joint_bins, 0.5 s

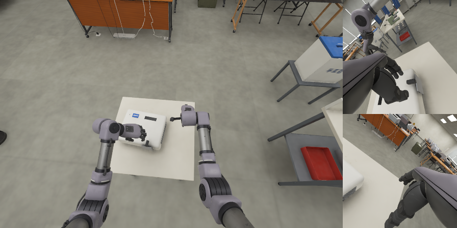R joints 27 -12 62 164 53 -172, 623 -38 184, 0 -1 -100, 100 0 0, 96, tips 15 -12 123, 26 105 124, 5 106 125, -16 106 122, -40 102 103. L joints 7 10 103 46 -96 -65, 438 219 218, 0 -1 -100, -24 97 0, 41, tips 15 -19 124, 23 -75 125, 5 -74 125, -13 -75 122, -34 -75 109. Torso joints 681. Camera 224 6 975, 46 4 -89, 9 -100 0

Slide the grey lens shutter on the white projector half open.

128 128 128 128 128 128 255 128 128 128 128 128 128 128 128 128 128 128 128 128 128 128 152 105 82 110 105 60 108 128 128 128 128 128 128 128 128 128 128 128 128 128 128 128 128
